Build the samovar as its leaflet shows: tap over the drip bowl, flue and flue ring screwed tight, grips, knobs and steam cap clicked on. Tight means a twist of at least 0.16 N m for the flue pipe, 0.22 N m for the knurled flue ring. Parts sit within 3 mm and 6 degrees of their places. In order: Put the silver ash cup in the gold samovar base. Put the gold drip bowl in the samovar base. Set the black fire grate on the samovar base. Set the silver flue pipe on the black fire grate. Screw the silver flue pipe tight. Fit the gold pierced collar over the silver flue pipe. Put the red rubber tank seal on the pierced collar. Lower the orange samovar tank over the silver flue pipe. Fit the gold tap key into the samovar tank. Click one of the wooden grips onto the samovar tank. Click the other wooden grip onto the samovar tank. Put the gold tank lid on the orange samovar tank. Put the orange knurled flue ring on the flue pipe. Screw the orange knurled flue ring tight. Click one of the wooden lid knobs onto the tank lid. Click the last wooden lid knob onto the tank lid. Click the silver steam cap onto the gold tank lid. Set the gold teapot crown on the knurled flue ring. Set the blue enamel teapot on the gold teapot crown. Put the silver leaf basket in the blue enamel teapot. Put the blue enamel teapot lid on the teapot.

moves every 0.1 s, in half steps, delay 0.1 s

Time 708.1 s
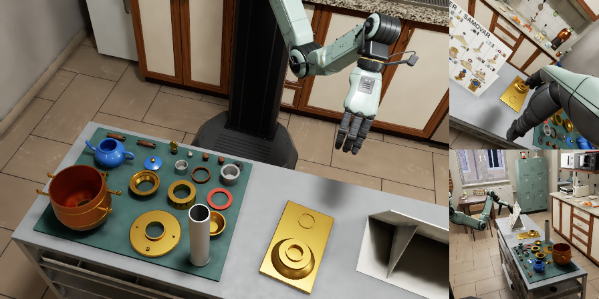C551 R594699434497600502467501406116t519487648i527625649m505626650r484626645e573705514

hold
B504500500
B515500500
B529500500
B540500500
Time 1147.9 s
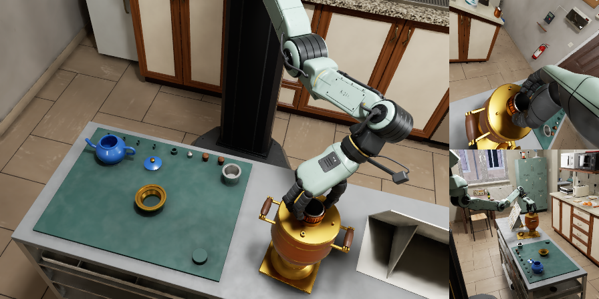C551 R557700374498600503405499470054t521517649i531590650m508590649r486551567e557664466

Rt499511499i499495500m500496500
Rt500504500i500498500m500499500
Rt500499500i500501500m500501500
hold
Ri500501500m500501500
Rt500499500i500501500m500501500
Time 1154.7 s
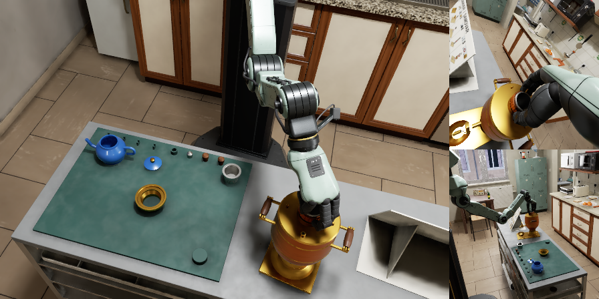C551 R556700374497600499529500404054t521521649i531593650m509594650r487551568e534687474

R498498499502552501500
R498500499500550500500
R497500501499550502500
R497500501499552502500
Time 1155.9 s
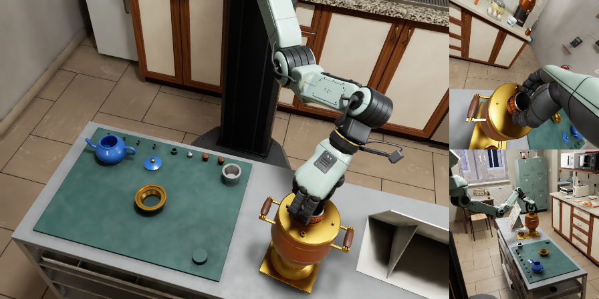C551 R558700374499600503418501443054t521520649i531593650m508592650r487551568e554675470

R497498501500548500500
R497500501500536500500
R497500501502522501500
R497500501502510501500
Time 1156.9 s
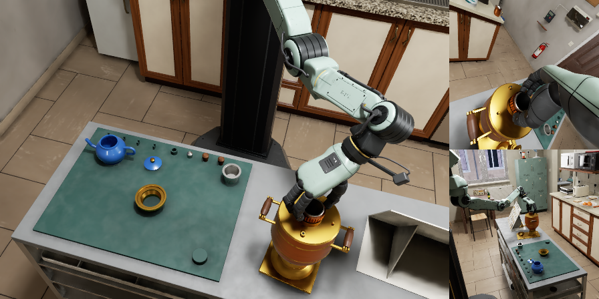C551 R558700374499600504405500470056t520518649i531593650m509593650r487552567e557663465

Rt499500500i500501500m500502500
Ri500502500m500502500
Rt500497500i500504500m500504500
Rt500493500i500508500m500507500r500498505
Rt500491500i500507500m500507500r500498506
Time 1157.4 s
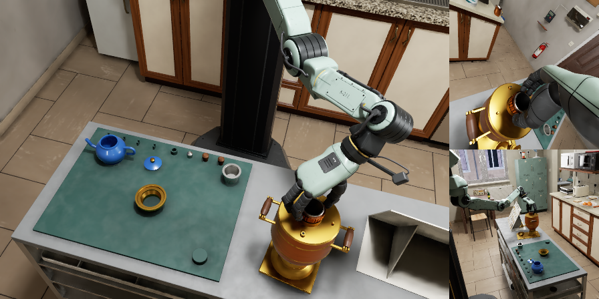C551 R558700374499600504405500470062t520515649i531596650m509597650r487552567e557663465

Rt500495500r500499506
Ri499502500r500499507
Rr500499506
R500500500500494500500r500499505
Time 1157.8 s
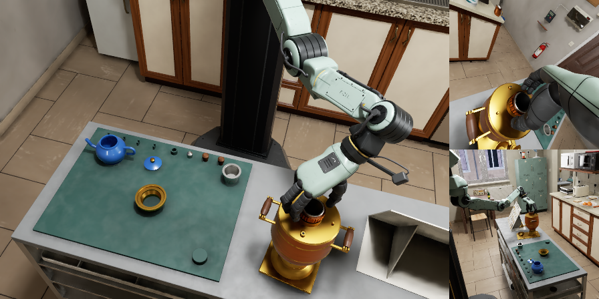C551 R558700374499600504405500470075t520509649i531602650m509602650r487550574e557663465

R500500500500480500500
R499498502500466500500
R499498502500452500500
R497500501500442500500
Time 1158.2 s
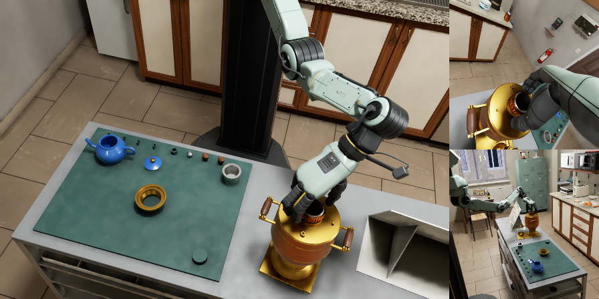C551 R558700374498600504412500452075t520509649i530603650m509602650r487549579e555673469

R498500499499434497500
R500500500499428497500
R498500499500426500500
R500502500500426500500
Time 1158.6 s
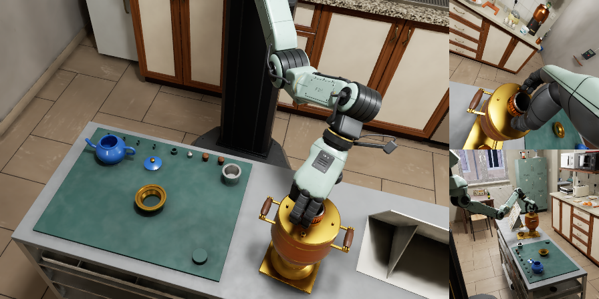C551 R557700375497600502449500414075t520509649i530603650m509602650r487549579e547685475

R500500500501424498500
R500500500501424498500
R498500499499424497500
R500502500501424498500
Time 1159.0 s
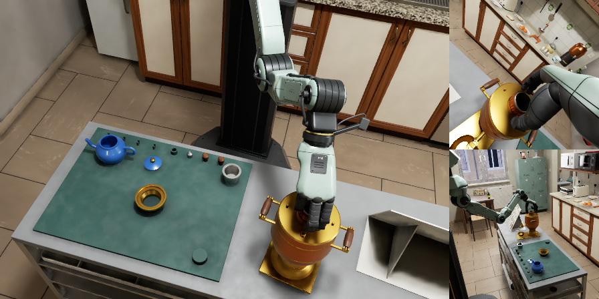C551 R556700374495600501497501400075t520509649i530603650m509602650r487549579e540688475

R500500500501424498500
R501498498501424496500
R500500500501426496500
R498500499503426499500
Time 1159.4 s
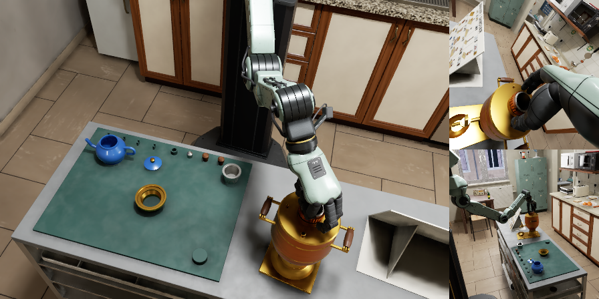C551 R556700374495600498554501416075t520509649i530603650m509602650r487549579e531684471

R498498499503430499500
R499498502501438496500
R499500502501444496500
R500498500501454498500
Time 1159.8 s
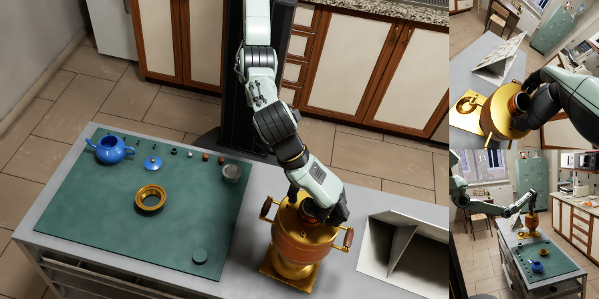C551 R555700373497600497589501454075t520509649i530603650m509602650r487549579e526671463

R500498500500468500500
R499500502500484500500
hold
hold
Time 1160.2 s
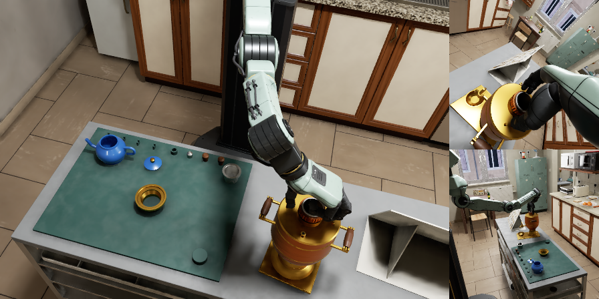C551 R555700373499600496598500479075t520509649i530603650m509602650r487549579e525660459

Rt500502500i500497500m500498500
Rt500505500i500495500m500495500
Ri500495500
Rt500504500i500495500m500495500
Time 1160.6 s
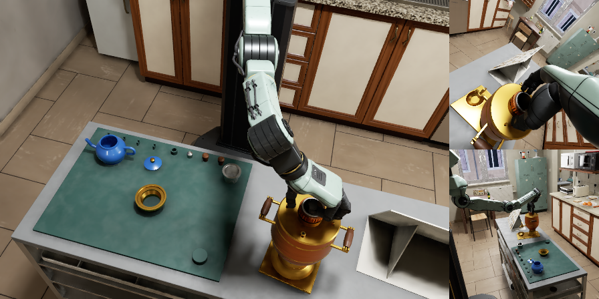C551 R555700373499600496598500479067t520513649i530598650m509598650r487549579e525660459

Rt500504500i500495500m500495500
Rt500504500i500495500m500495500
Rt499504500i500495500m500495500
Rt499504500i500501500m500501500
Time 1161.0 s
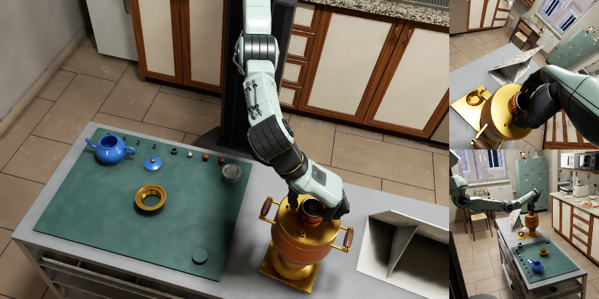C551 R555700373499600496598500479058t520517649i530593650m509594650r487549579e525660459

Rt500504500
Rt500502500i500498500m500498500
Rt500506499i500495500m500494499r500500498
Rt501510498i500492499m499491498r500500496
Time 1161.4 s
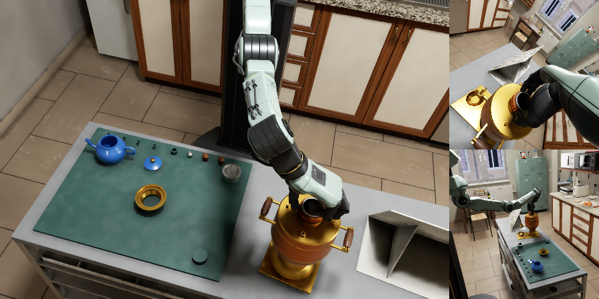C551 R555700373499600496598500479056t520519649i531594650m509594650r487549579e525660459

R500500500t501511498
Rt501513498i499493499r500500497
Rm500493499r500500497
Rr500500497
Rt500512499r500501497
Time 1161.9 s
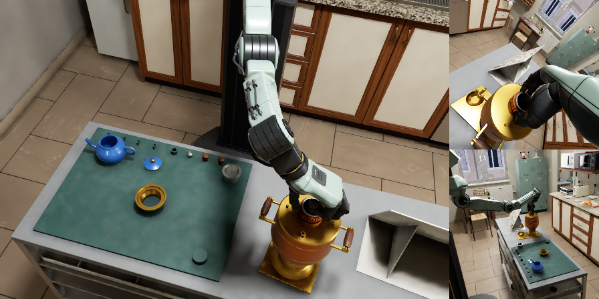C551 R555700373499600496598500479054t520520648i530592650m508593650r487549574e525660459

R500498500500504500500r500501497
R500498500500512500500
R500500500500524500500r500501497
R498500499500538500500
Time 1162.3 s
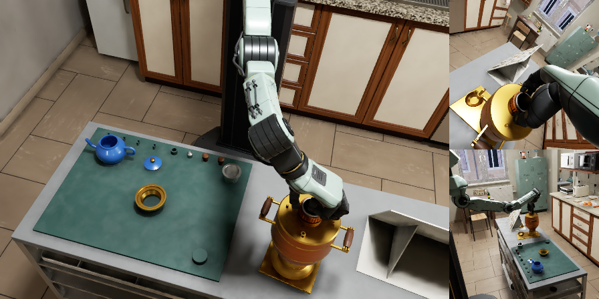C551 R555700373499600496597500475054t519520649i530592650m508593650r487550571e526662460

R498500499500548500500
R498498499500552500500r500501498
R498498499500552500500
R498500499500552500500
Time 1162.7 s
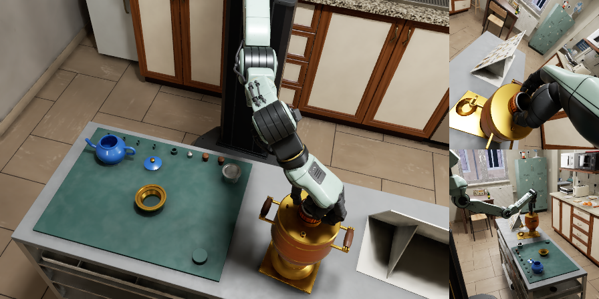C551 R555700373498600497582500443054t520520649i531592650m508593650r487551568e527675466

R498500499500552500500
R498498499500552500500
R500498500499552502500
R499500502499552502500
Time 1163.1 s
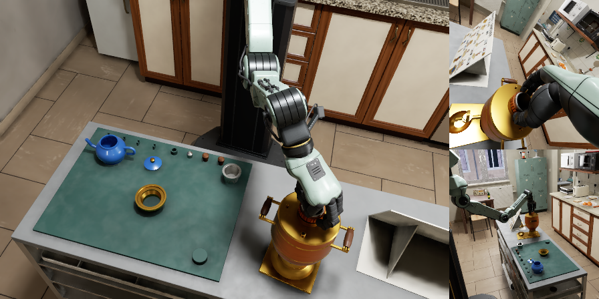C551 R556700374498600498553500415054t520520649i531592650m508593650r487551567e531684471

R499500502500552500500
R499498502502552501500
R497498501501552503500
R500498500499550502500
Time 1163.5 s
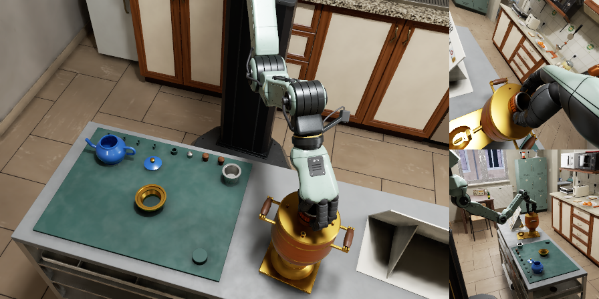C551 R556700374497600500515501401054t520520649i531593650m508593650r487551567e537688475

R499498502499550502500
R497498501500552500500
R497498501500552500500
R497498501501552503500
